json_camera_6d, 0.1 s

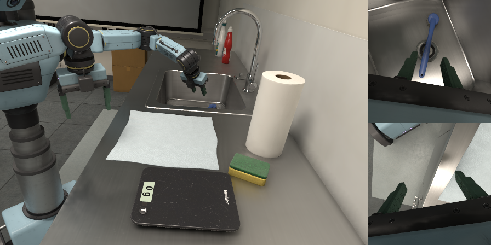R -268 -37 688, -7 82 57, 86 -24 45, 97. L 70 -147 1152, 27 50 82, 83 32 -47, 46. Camera 1332, 8 -87 -48
{"right": {"position": [-0.268, -0.037, 0.688], "rotation": [-0.510, -0.516, 0.688, 0.857, -0.244, 0.453], "gripper": 0.097}, "left": {"position": [0.070, -0.147, 1.152], "rotation": [0.495, -0.806, 0.325, 0.825, 0.320, -0.465], "gripper": 0.046}}

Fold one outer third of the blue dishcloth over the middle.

{"right": {"position": [-0.261, -0.041, 0.703], "rotation": [-0.417, -0.565, 0.712, 0.908, -0.220, 0.357], "gripper": 0.092}, "left": {"position": [0.075, -0.183, 1.120], "rotation": [0.510, -0.801, 0.313, 0.815, 0.333, -0.474], "gripper": 0.046}}
